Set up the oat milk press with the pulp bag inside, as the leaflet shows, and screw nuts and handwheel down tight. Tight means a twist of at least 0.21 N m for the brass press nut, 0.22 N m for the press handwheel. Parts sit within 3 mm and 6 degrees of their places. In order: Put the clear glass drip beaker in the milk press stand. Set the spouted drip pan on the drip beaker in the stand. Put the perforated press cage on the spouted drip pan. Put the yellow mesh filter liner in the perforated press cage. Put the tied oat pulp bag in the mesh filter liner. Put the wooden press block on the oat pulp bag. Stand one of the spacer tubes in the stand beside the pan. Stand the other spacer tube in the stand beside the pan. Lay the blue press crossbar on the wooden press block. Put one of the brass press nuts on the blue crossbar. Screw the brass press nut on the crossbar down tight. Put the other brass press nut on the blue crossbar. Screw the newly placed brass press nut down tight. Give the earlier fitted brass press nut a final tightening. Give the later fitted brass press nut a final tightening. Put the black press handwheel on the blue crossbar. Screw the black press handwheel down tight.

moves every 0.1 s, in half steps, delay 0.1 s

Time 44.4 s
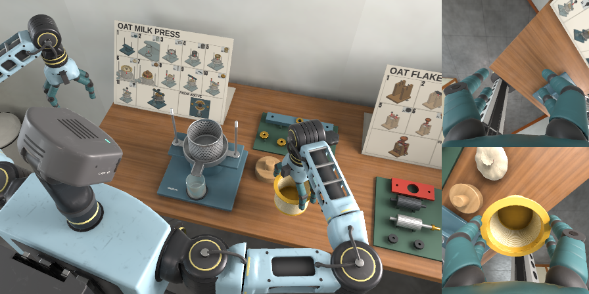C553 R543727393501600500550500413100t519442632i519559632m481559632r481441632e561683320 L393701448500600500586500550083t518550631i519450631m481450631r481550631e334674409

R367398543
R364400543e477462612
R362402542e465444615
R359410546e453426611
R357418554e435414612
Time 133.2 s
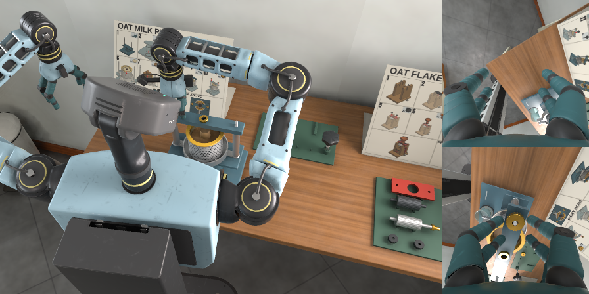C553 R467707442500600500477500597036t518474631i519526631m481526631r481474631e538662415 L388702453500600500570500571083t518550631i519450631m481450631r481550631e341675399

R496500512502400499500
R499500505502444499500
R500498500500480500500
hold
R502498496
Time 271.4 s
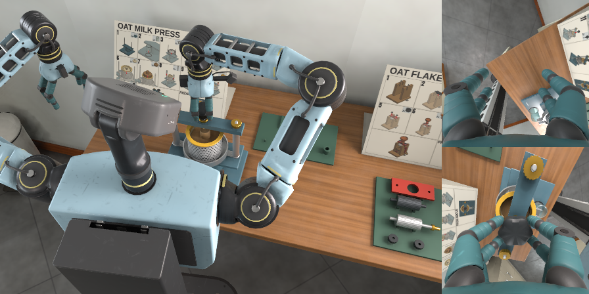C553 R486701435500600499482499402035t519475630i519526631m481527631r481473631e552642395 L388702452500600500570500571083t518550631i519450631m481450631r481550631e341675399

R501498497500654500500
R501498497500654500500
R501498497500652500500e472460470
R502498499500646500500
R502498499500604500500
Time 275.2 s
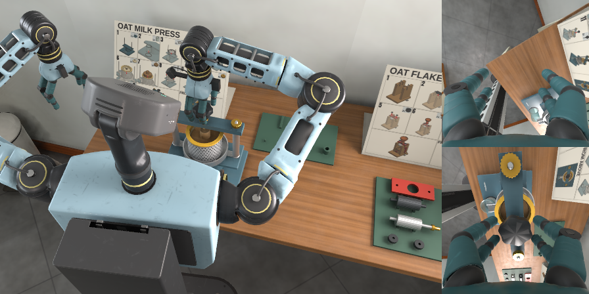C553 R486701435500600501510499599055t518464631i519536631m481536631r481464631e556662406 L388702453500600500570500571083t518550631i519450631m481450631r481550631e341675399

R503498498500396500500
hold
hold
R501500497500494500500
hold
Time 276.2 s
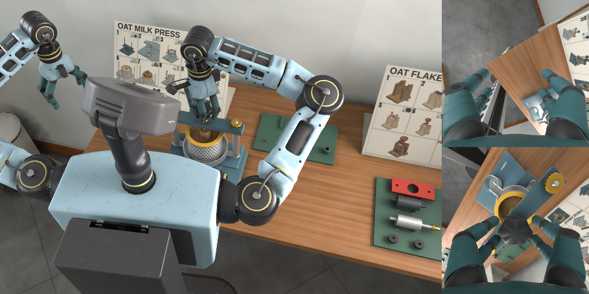C553 R486701435500600500455499589040t518472631i519528631m481529631r481471631e556664407 L388702452500600500570500571083t518550631i519450631m481450631r481550631e341675399

R503498498500502500500t500501500i500497499m500496499r500504499
Rt500507498i500487497m500485496r500514496
R502500499500510500500t500514495i500478492m500475491r500524491
R501500497500548500500t500516495i500476492m500474491r500525491
R501498497500594500500
R501498497500630500500m500476492e500474488
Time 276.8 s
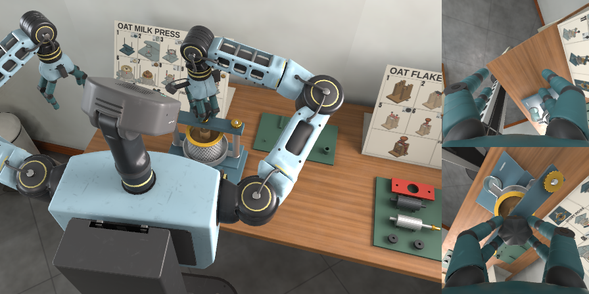C553 R486701435500600500468500595035t519474630i519526631m481527631r481473631e555663407 L388702453500600500570500571083t518550631i519450631m481450631r481550631e341675399

R501498497500646500500
R501498497500650500500
R501498497500652500500
R501498497502654499500e497470488
R501498497502654499500
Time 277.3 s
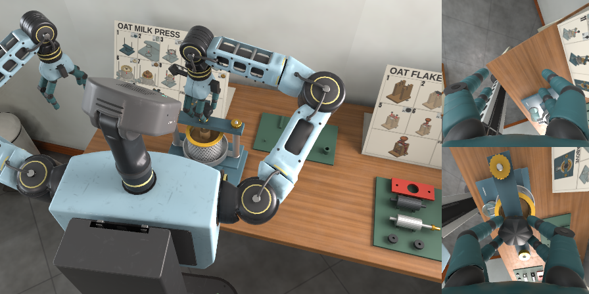C553 R486701435500600500565500576035t519475630i519526631m481527631r481473631e555658404 L388702453500600500570500571083t518550631i519450631m481450631r481550631e341675399

R501498497502654499500
R501498497500652500500e495470484
R501498497500652500500
R501498497500652500500
R501498497502654499500
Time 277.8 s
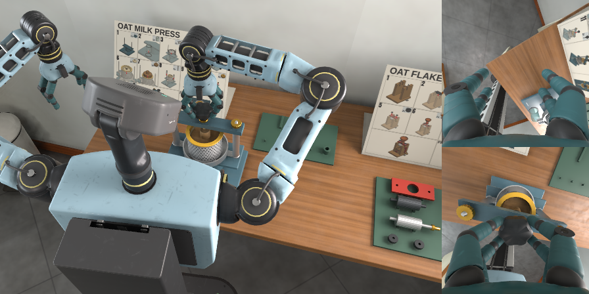C553 R486701435501600500598499478035t519475630i519526631m481527631r481473631e554652401 L388702453500600500570500571083t518550631i519450631m481450631r481550631e341675399

R501498497502654499500e492468484
R501498497500654500500
R501498497500652500500
R501498497500652500500e488464480
R501498497500652500500
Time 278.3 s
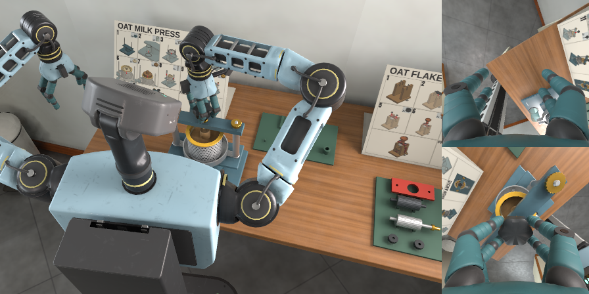C553 R486701435500600499525499403035t519475630i519526631m481527631r481473631e553645398 L388702452500600500570500571083t518550631i519450631m481450631r481550631e341675399

R501498497500654500500
R501498497500654500500
R501498497500654500500e479462473
R501498497500652500500
R501498497500652500500
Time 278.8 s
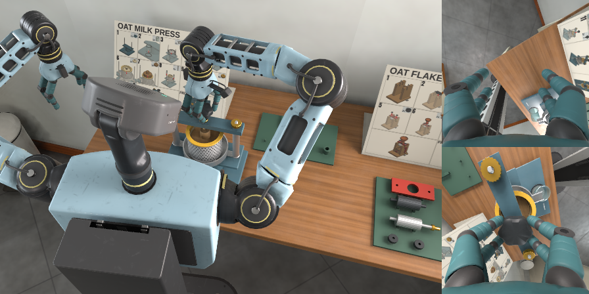C553 R486702435499600499426499433035t519475630i519526631m481527631r481473631e550638392 L388702452500600500570500571083t518550631i519450631m481450631r481550631e341675399

R501498497500644500500
R502498499500604500500
R502498499500558500500
hold
hold
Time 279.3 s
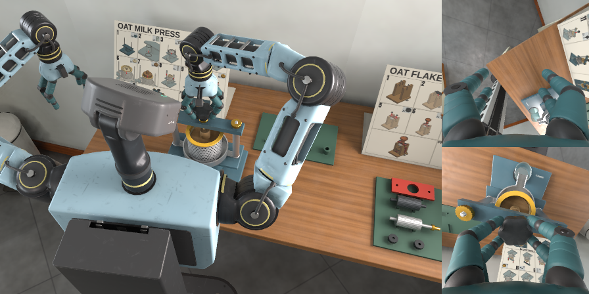C553 R486702435499600500400499504035t519475630i519526631m481527631r481473631e547633388 L388702452500600500570500571083t518550631i519450631m481450631r481550631e341675399

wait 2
Rt500507498i500488497m500487497r500512497
R502498499500498500500t500501500i500501500m500501500r500501500
Rt500498500i500502500m500502500r500498500
R502498499500490500500t500496500i500504500m500504500r500496500
R502498499500452500500t500492500i500508500m500507500r500492500
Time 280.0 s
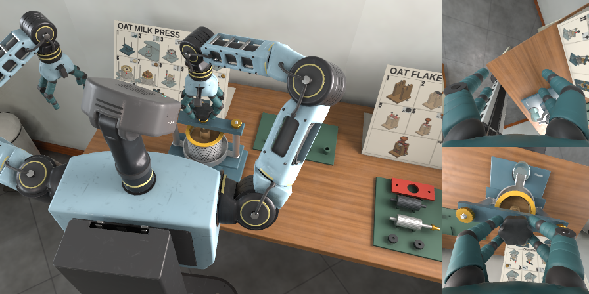C553 R486702435499600500400499504040t519472630i519529631m481530631r481471631e547633389 L388702452500600500570500571083t518550631i519450631m481450631r481550631e341675399

R502498499500406500500t499491500i500509500m500508500r500492500e514522519
R502500499500370500500i500506500m500505500r500495500
R502500496500354500500t500498500i500502500m500501500
R501500497500348500500
R501500497500348500500t500501501e517536527
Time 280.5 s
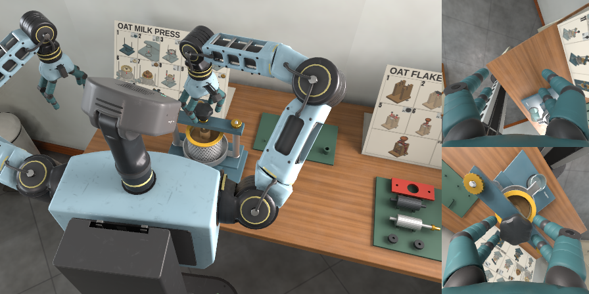C553 R486701435500600499430499429056t519464630i519536631m481536631r481464631e550639393 L388702453500600500570500571083t518550631i519450631m481450631r481550631e341675399

R502500499500348500500
R501500497500348500500
R501500497501348502500
R501500497501346502500e510534520
R502500496500346500500
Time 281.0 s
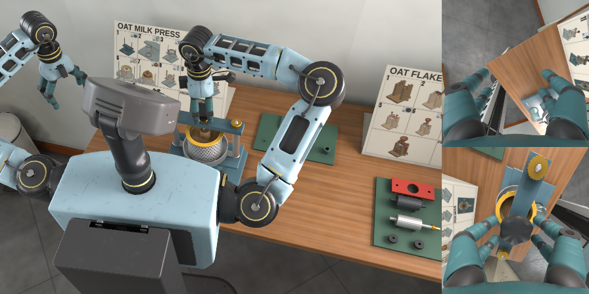C553 R486702435500600500530499405055t518465631i519536631m481536631r481464631e553647398 L388702453500600500570500571083t518550631i519450631m481450631r481550631e341675399

R501500497500346500500
R501498497500348500500
R501500497500348500500e506530517
R501500497501348502500
R502500496501348502500
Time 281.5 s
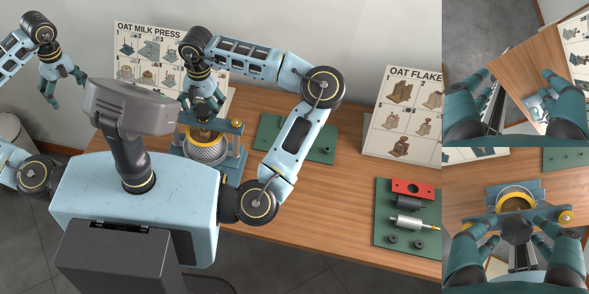C553 R486702435501600500599499483055t518465631i519536631m481536631r481464631e554653402 L388702453500600500570500571083t518550631i519450631m481450631r481550631e341675399

R502500496500348500500e506528513
R503500498500348500500
R502500496500346500500
R502498496500346500500e503528512
R502498496500346500500
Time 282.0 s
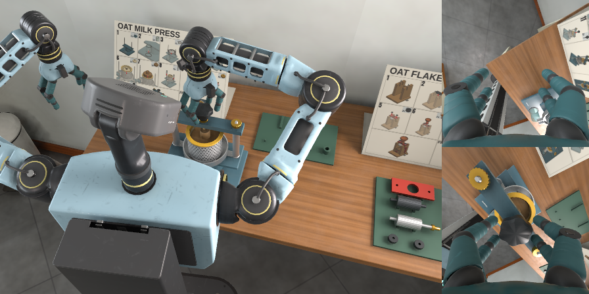C553 R486702435500600501560499580055t518465631i519536631m481536631r481464631e556659405 L388702453500600500570500571083t518550631i519450631m481450631r481550631e341675399

R502500496500348500500
R501500497500348500500e500526512
R501500497500356500500
R502500499500396500500
R502500496500442500500
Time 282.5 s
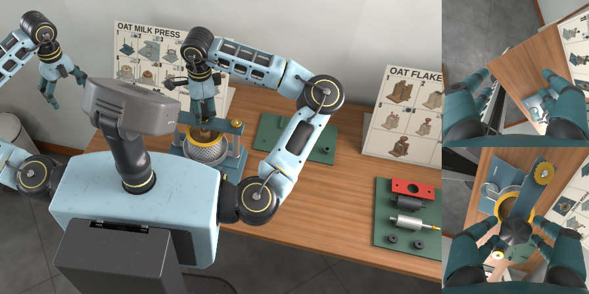C553 R486701435499600501463499593055t518465631i519536631m481536631r481464631e556664407 L388702453500600500570500571083t518550631i519450631m481450631r481550631e341675399

hold
hold
hold
hold
Rt500512500i500488500m500488500r500512500
R502500499500502500500
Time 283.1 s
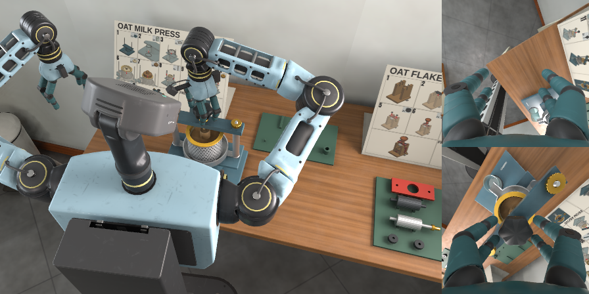C553 R486702435499600501455499589051t518467632i519534631m481534631r481466631e556665407 L388702453500600500570500571083t518550631i519450631m481450631r481550631e341675399

Rt500512500i500488500m500488500r500512500
Rt500502500i500499500m500499500r500501500
R502500499500502500500t500508497i500491497m500489497r500510497
R502500499500510500500t500514495i500480494m500478493r500520494
R502500499500546500500t500519493i500473490m500471489r500527490
R501498497500590500500m500473490r500526491e500482493
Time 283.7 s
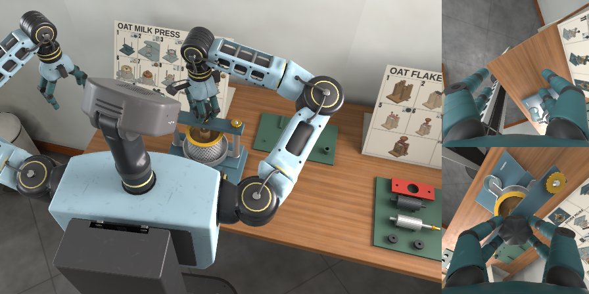C553 R486702435500600501458499591036t519475631i519526631m481527631r481473631e556664407 L388702452500600500570500571083t518550631i519450631m481450631r481550631e341675399

R501498497500624500500i500475491
R501498497500640500500m500474491
R501498497500646500500
R501498497500648500500e498472489
R502498499500648500500
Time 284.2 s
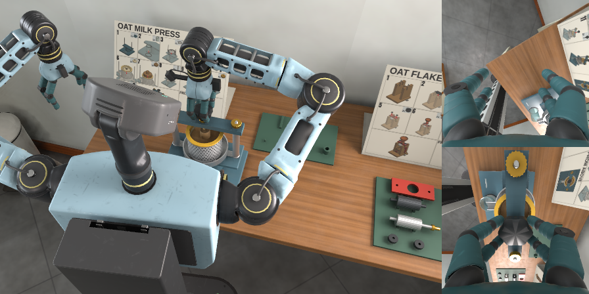C553 R486702435500600501543499590034t519475631i519526631m481527631r481473631e555660405 L388702453500600500570500571083t518550631i519450631m481450631r481550631e341675399

R502498499500646500500
R502498499502646499500e496472486
R502498499502646499500
R502498499502648499500
R502498499501642502500e495470484
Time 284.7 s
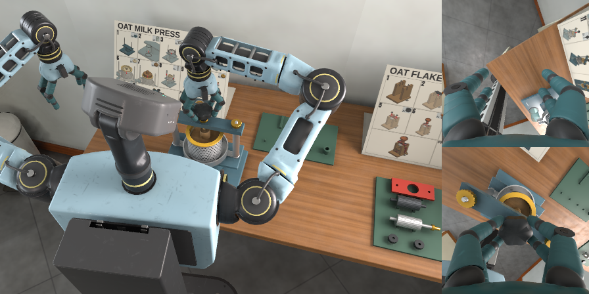C553 R486702435501600500600499508034t519475630i519526631m481527631r481474631e555654403 L388702452500600500570500571083t518550631i519450631m481450631r481550631e341675399

R502498499501616502500
R501498497500586500500
R501498497500562500500
R501498497500552500500
R501498497500548500500
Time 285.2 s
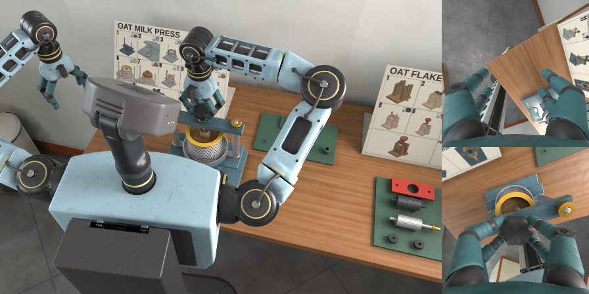C553 R486702435501600499580499440034t519475630i519526631m481527631r481474631e554650400 L388702453500600500570500571083t518550631i519450631m481450631r481550631e341675399

R501498497502546499500
R501498497502546499500
R501498497500546500500
R501498497500538500500
R501498497500528500500
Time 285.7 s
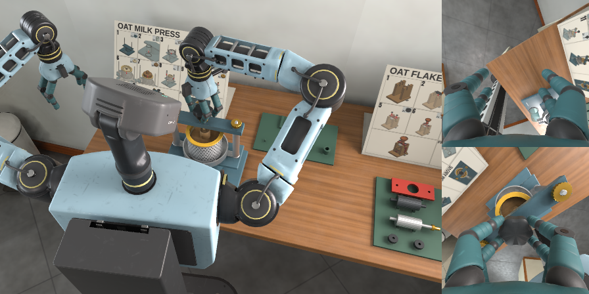C553 R486702435501600499556499417034t519475630i519526631m481527631r481474631e554649399 L388702453500600500570500571083t518550631i519450631m481450631r481550631e341675399

R501498497500520500500
R501498497500516500500
R501498497500516500500
R501498497502516499500
R501498497502516499500
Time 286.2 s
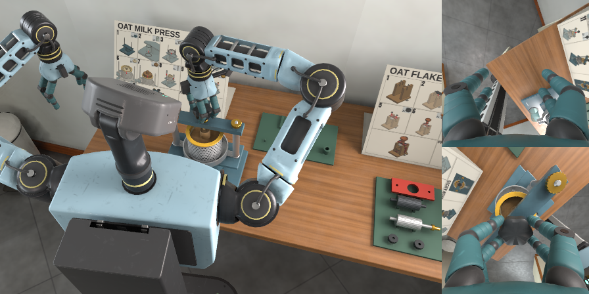C553 R486702435500600499543499410034t519475630i519526631m481527631r481474631e554648399 L388702453500600500570500571083t518550631i519450631m481450631r481550631e341675399

R501498497500514500500
R501498497500516500500
R502498499500516500500
R501498497500516500500
R501498497500518500500t499516495i501475491m501473491r501525491
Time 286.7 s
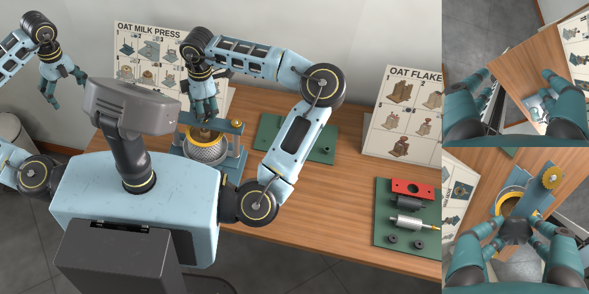C553 R486702435501600499533499406034t519475630i519526631m481527631r481474631e553647399 L388702452500600500570500571083t518550631i519450631m481450631r481550631e341675399

R501498497500526500500e494488494
R501498497500534500500i501475491m501473491r501525491
R501498497500532500500i501475491m501473490r501525491
R501498497500526500500i501475491m501473490r501525491
R501500497500498500500i501475491m501473490r501525491
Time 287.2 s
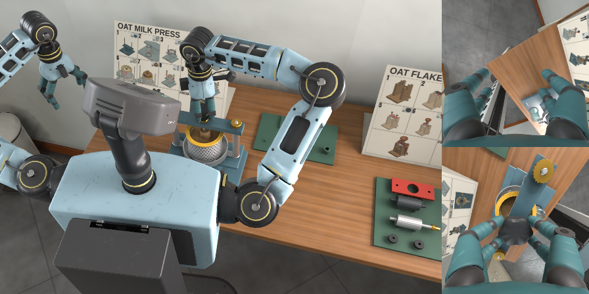C553 R486702435500600499515499401034t519475630i519526631m481527631r481474631e553645398 L388702453500600500570500571083t518550631i519450631m481450631r481550631e341675399

Ri501475491m501473490r501525491
Ri501475491m501473490r501525491
Ri501475491m501474491r501525491
Ri501475491m501474491r501525491
Ri501475491m501474491r501525491
R501498497500512500500i501475491m501474491r501525491
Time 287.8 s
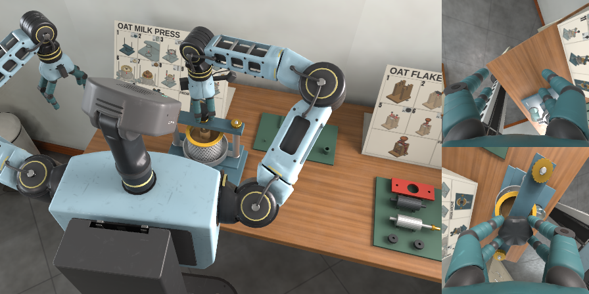C553 R486702435500600499517499401034t519475630i519526631m481527631r481474631e553646398 L388702452500600500570500571083t518550631i519450631m481450631r481550631e341675399

R501498497502526499500i501475491m501474491r501525491
R502498499502526499500i502475491m502473490r502525491
Ri502475491m502473490r502525491
R500498500500508500500i502475491m502473490r502525491
Ri502475491m502473490r502525491
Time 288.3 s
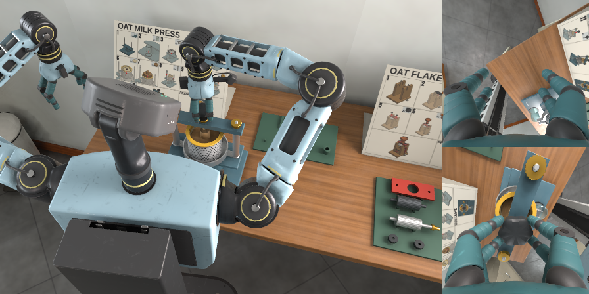C553 R486702435501600499505499400034t519475630i519526631m481527631r481474631e553645397 L388702452500600500570500571083t518550631i519450631m481450631r481550631e341675399

Ri502475491m502473490r502525491
Ri502475491m502473490r502525491
Ri502475491m502473490r502525491
R501498497500506500500i502475491m502473490r502525491
R501498497500508500500i502475491m502473490r502525491
Ri502475491m502473490r502525491
Ri502475491m502473490r502525491
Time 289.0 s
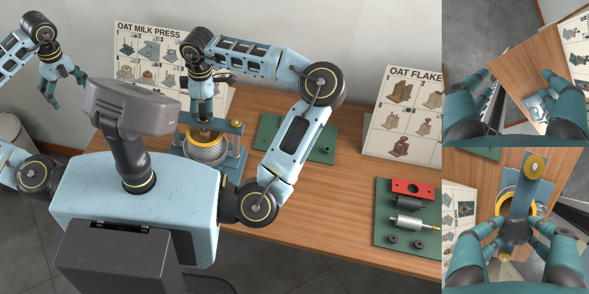C553 R486702435500600499502499400034t519475630i519526631m481527631r481474631e553645397 L388702453500600500570500571083t518550631i519450631m481450631r481550631e341675399

Ri502475491m502473490r502525491
Ri502475491m502473490r502525491
Ri502475491m502473490r502525491
Rt499513496i502480493m502478493r502521493
Rt500505499i501492498m501491498r501508498
Rt500499500i500501500m500501500r500499500
Rt500497500i500503500m500503500r500497500
R501496497t500495500i500504500m500504500r500495500
R501484497t500487500i500512500m500512500r500488500
R502470499t500487500i500513500m500512500r500488500
R510456494t500492500i500509500m500507500r500493500
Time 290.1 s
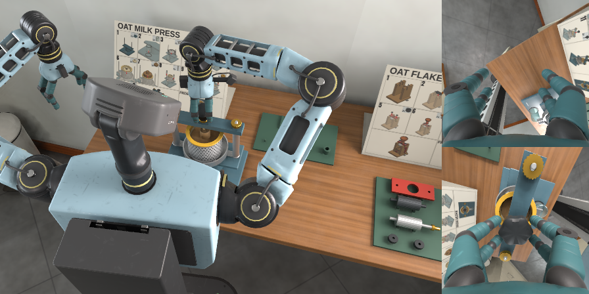C553 R486701435500600499501499400053t519465631i519534631m481536631r481465631e552644397 L388702453500600500570500571083t518550631i519450631m481450631r481550631e341675399

R524446490i500503500m500501500
R558446476
R592450463i500499500
R624458450e589520420
R642464444502500499500
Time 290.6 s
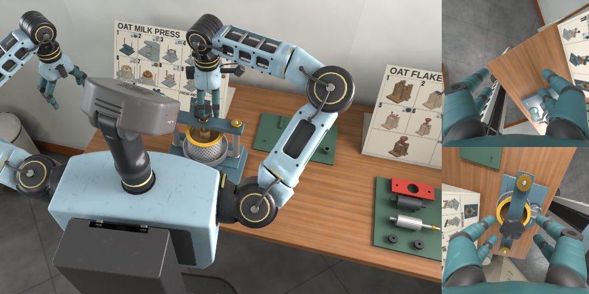C553 R496691431500600499501499400063t519460631i519540631m481539631r481461631e562645388 L388702453500600500570500571083t518550631i519450631m481450631r481550631e341675399

R643470443
R635474446
R609480457499500498500
R579486468
R544492480
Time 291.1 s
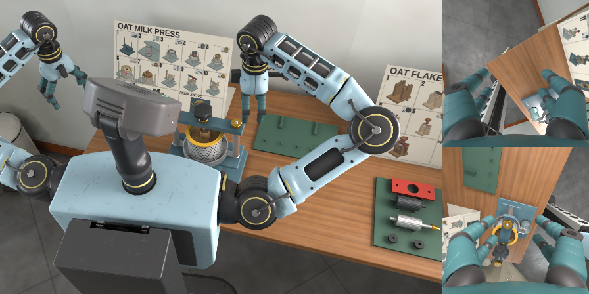C553 R523685421499600501501501400063t519460631i519539631m481539631r481461631e578655372 L388702452500600500570500571083t518550631i519450631m481450631r481550631e341675399

hold
hold
hold
hold
hold
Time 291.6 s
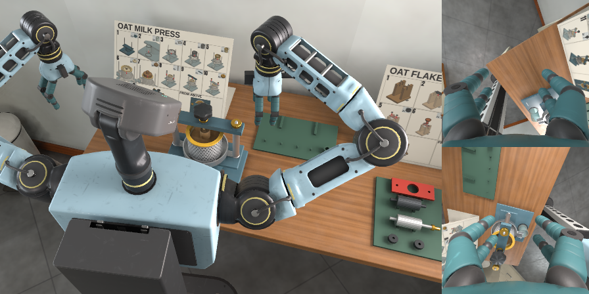C553 R526684420500600500501500400063t519460631i519539631m481539631r481461631e578656370 L388702453500600500570500571083t518550631i519450631m481450631r481550631e341675399

hold
hold
hold
hold
hold
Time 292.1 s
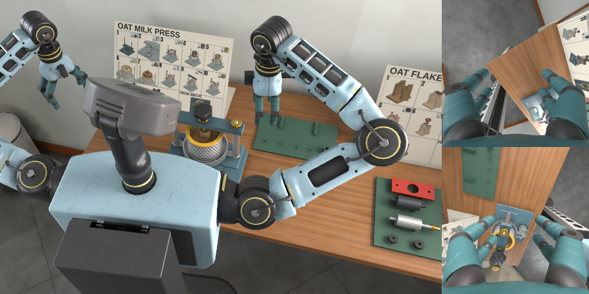C553 R526684420500600500501500400063t519460631i519539631m481539631r481461631e578656370 L388702452500600500570500571083t518550631i519450631m481450631r481550631e341675399

hold
hold
hold
hold
hold
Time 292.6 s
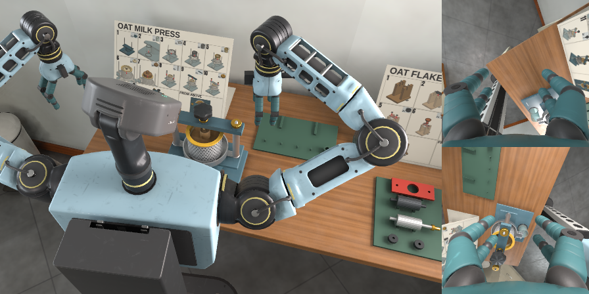C553 R526684420500600500501500400063t519460631i519539631m481539631r481461631e578656370 L388702452500600500570500571083t518550631i519450631m481450631r481550631e341675399

done
